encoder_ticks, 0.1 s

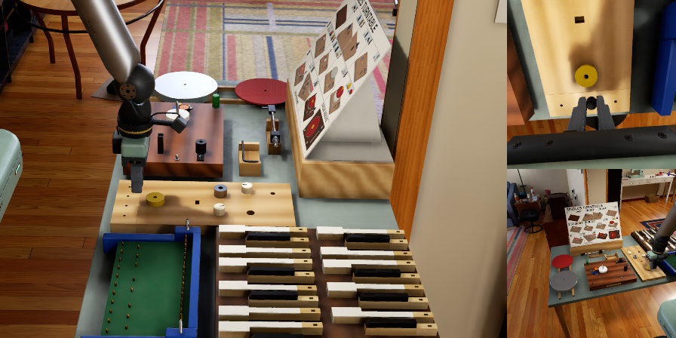R joints -33 25 -26 134 26 26 -14, 393 63 832, -1 0 -100, 1 -100 0, 15. Torso joints 485. Base. Camera 542 -1275 1673, 5 86 -51, 100 -4 5
1670,2333,1752,3569,2341,2345,1884,15,485,0,0,2048

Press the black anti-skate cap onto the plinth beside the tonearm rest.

1594,2347,1737,3500,2318,2403,1980,0,485,0,0,2048
